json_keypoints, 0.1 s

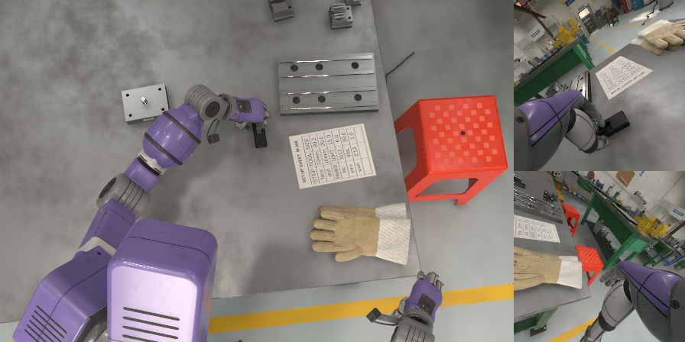R 499 -309 135, 0 0 -100, 100 0 0, 96, tips 15 -12 123, 21 106 124, 4 106 125, -13 107 122. L 623 254 36, 2 -2 -100, -78 63 -2, 17, tips 15 -31 125, 21 -63 126, 4 -62 126, -12 -63 121. Camera 280 -61 1371, 18 16 -97, 62 -78 -2
{"right": {"points": [498.7, -308.5, 255.1, 440.6, -308.5, 135.1, 556.6, -308.6, 135.0], "thumb": [14.9, -12.0, 123.1], "index": [21.1, 105.6, 124.2], "middle": [3.9, 106.3, 125.3], "ring": [-12.6, 106.7, 121.6]}, "left": {"points": [620.5, 255.9, 155.6, 608.4, 265.6, 35.2, 637.1, 242.4, 36.1], "thumb": [15.3, -30.7, 124.7], "index": [21.3, -62.9, 125.8], "middle": [4.1, -62.5, 125.6], "ring": [-12.2, -63.3, 121.2]}}

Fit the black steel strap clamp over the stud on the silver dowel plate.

{"right": {"points": [498.5, -308.7, 254.9, 440.4, -308.6, 135.0, 556.4, -308.8, 134.9]}, "left": {"points": [623.2, 254.2, 155.6, 605.2, 268.9, 35.0, 645.8, 235.6, 36.3], "thumb": [15.3, -20.7, 124.7], "index": [21.3, -71.9, 125.8], "middle": [4.1, -72.5, 125.6], "ring": [-12.2, -73.3, 121.3]}}
